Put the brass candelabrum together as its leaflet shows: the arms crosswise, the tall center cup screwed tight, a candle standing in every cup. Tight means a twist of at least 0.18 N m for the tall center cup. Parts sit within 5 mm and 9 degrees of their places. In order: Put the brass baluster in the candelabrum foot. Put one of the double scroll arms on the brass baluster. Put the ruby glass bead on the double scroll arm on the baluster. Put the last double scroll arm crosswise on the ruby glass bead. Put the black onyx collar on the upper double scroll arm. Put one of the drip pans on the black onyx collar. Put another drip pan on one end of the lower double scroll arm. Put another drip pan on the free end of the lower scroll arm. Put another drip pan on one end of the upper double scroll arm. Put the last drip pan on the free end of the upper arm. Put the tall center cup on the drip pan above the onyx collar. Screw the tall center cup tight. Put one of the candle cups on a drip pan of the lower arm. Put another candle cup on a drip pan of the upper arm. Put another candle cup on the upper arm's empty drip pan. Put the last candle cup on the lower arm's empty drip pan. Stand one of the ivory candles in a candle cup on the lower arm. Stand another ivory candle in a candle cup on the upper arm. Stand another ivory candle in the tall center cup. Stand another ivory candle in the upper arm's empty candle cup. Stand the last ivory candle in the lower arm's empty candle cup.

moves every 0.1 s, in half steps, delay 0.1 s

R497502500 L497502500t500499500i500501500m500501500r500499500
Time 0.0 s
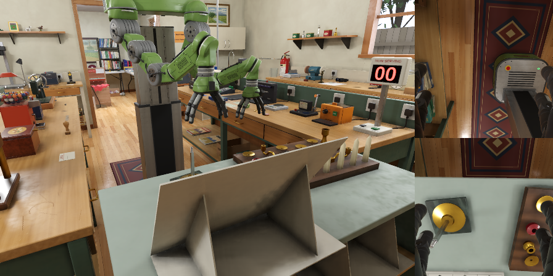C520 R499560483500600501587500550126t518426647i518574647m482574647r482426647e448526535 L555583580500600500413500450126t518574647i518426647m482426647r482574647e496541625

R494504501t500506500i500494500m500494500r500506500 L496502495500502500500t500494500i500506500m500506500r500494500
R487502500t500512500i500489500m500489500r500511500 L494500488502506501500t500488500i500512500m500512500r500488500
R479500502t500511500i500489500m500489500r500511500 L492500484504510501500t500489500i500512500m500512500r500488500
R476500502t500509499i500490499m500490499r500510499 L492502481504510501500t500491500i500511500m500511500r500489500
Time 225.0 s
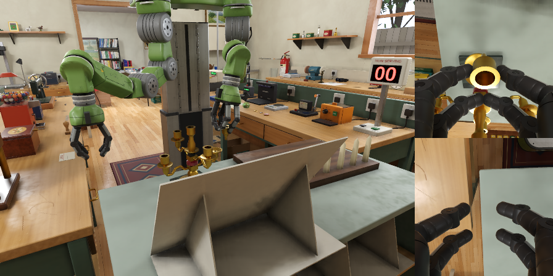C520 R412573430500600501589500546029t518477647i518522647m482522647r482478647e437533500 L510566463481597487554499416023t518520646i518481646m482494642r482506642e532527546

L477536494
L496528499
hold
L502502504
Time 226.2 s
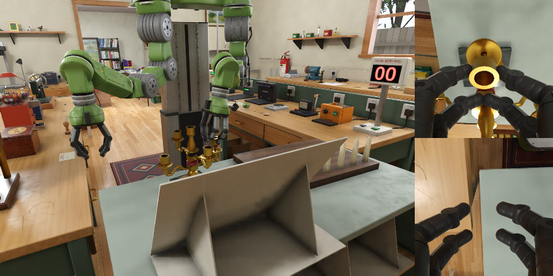C520 R412573430500600501589500546029t518477647i518522647m482522647r482478647e437533500 L503576461480597485554498416023t518519646i518480647m482494642r482506642e529531545

hold
hold
L501508503
hold
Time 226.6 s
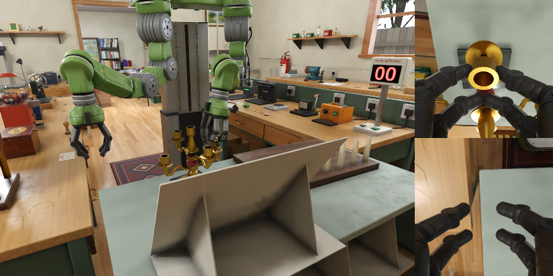C520 R412573430500600501589500546029t518477647i518522647m482522647r482478647e437533500 L503577461480597485554498416023t518519646i518480647m482494642r482506642e529531545

L502502504
L503498507502500501500
hold
Lt500489496i500518494
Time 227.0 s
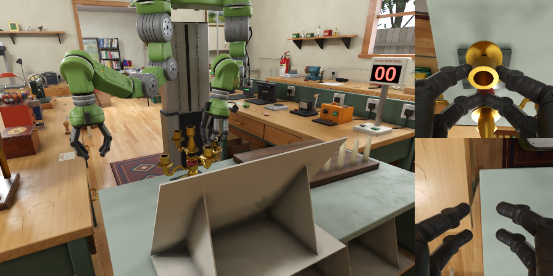C520 R412573430500600501589500546029t518477647i518522647m482522647r482478647e437534500 L503577461480597486554498416023t518519646i518480647m482494642r482506642e529531545

L502504504
L501508503
L501508503
hold
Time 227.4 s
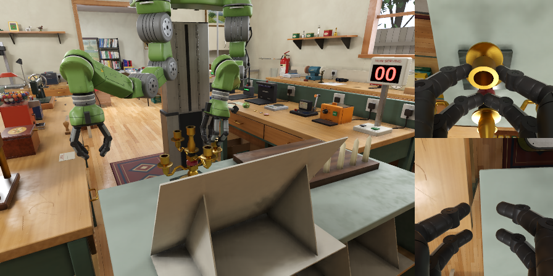C520 R412573430500600501589500546029t518477647i518522647m482522647r482478647e437533500 L503578461480597486554499416023t518519646i518480647m482494642r482506642e529531545

hold
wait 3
L501500506
hold
hold
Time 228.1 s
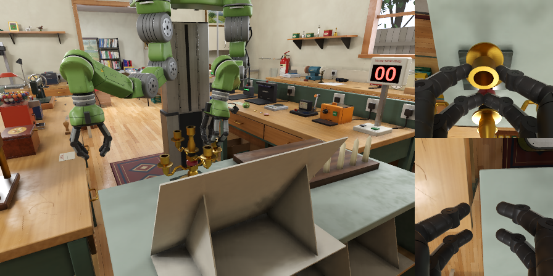C520 R412573430500600501589500546029t518477647i518522647m482522647r482478647e437533500 L503578461480597486554499416023t518519646i518480647m482494642r482506642e530532545

hold
L503510502
L503518502
L503514502
L501506503
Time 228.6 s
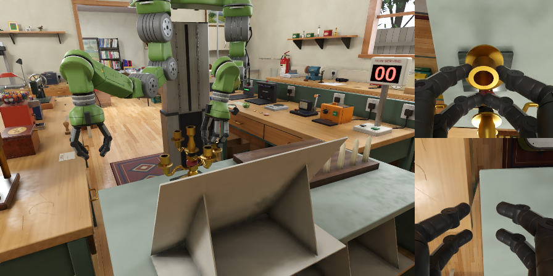C520 R412573430500600501589500546029t518477647i518522647m482522647r482478647e437533500 L503580461480597486554499416023t518519646i518480647m482494642r482506642e530532545

hold
hold
Lt501492498i499514496m500503499r500497499
Lt500497499i500505499m500501500r500499500
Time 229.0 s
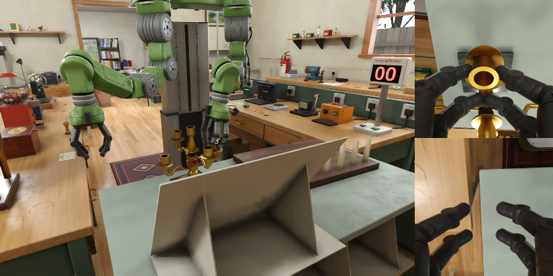C520 R412573430500600501589500546029t518477647i518522647m482522647r482478647e437533500 L503580461480597486554499416023t518519646i518480647m482494642r482506642e530532545

L502502504t500501500i500499500m500499500r500501500
Lm500499500r500501500
Lt500501500i500498500m500498500r500502500
Lt500502500i500498500m500497500r500503500
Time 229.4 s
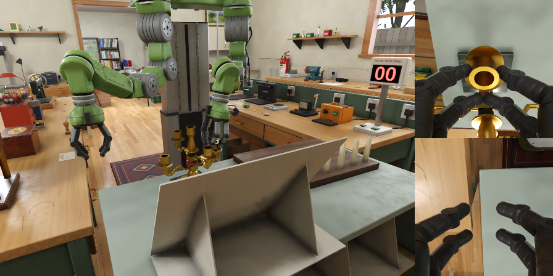C520 R412573430500600501589500546029t518477647i518522647m482522647r482478647e437533500 L503580461480597486554499416026t518521646i518478647m482492643r482508643e530532545

Lt500506500i500494500m500491501r500509501
Lt500509500i500493500m500484503r500516503
Lt500506500m500484503r500516503
Lt500502500m500488502r500512502
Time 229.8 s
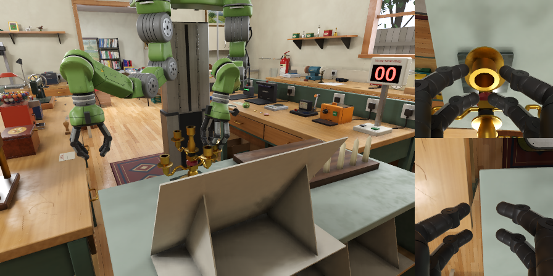C520 R412573430500600501589500546029t518477647i518522647m482522647r482478647e437533500 L504580461480597486554499416037t518527646i518474647m482485644r482516644e530532545

Lm500493501r500507501
Li500500499m500496501
hold
hold
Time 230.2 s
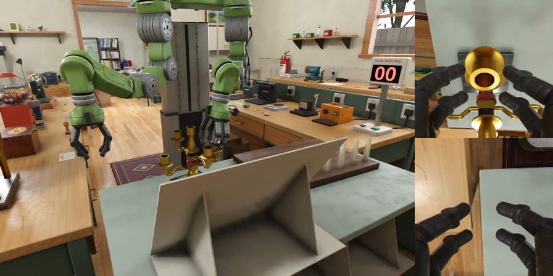C520 R412573430500600501589500546029t518477647i518522647m482522647r482478647e437533500 L503580461480597486554499416042t518529646i518471647m482472646r482528646e530532545

hold
L501500503
L501496503
L501478503
L506458502r500501500
L521434497
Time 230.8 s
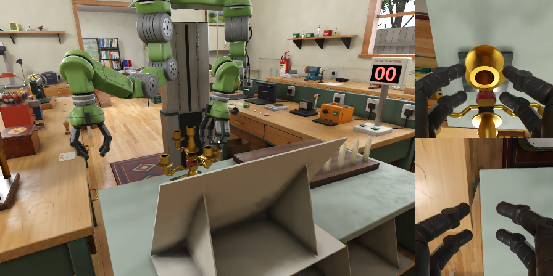C520 R412573430500600501589500546029t518477647i518522647m482522647r482478647e437533500 L503578461480597486554499416042t518529646i518471646m482472647r482528646e530532545

L541420494t500498500i500502500m500503500r500498500
L564432491i500503500
L586456488502502501500t500494499i500508499m500509498r500492499
L597476486t500498500i500503500m500502500r500498500e529482476
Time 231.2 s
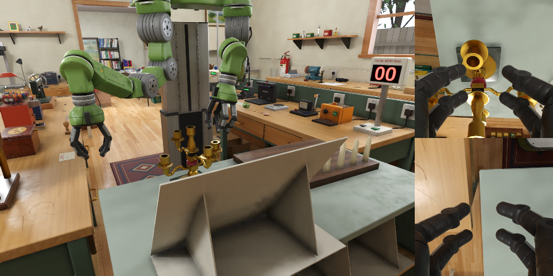C520 R412573430500600501589500546029t518477647i518522647m482522647r482478647e437533500 L511563460480597485554499416039t518527646i518472646m482473647r482527646e532525543

L601486484t500496499i500505499m500506499r500495499e531488475
L602494485t500501501i500499501m500497501r500502501e533488476
L604496486500502500500e536486476
L603506488i500498501r500502501e537490474
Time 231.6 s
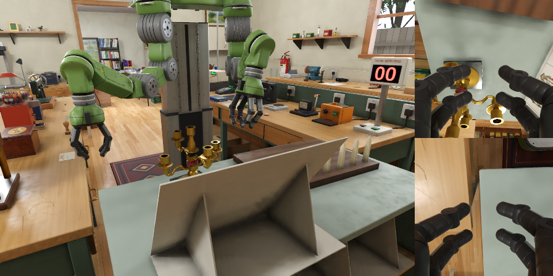C520 R412573430500600501589500546029t518477647i518522647m482522647r482478647e437534500 L532559456479597486553500415030t518524646i518477646m482478646r482523646e539522538

Re499494497 L601514487e540496474
L600522488
L598528487499502497500
L598534487
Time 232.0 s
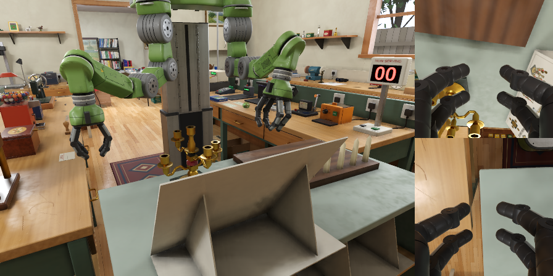C520 R412573430500600501589500546029t518477647i518522647m482522647r482478647e437533500 L554562453478597487552501415034t518525647i518476647m482475647r482525647e547522533

L598538487
L597538486498500499500
L591536487
L572530491
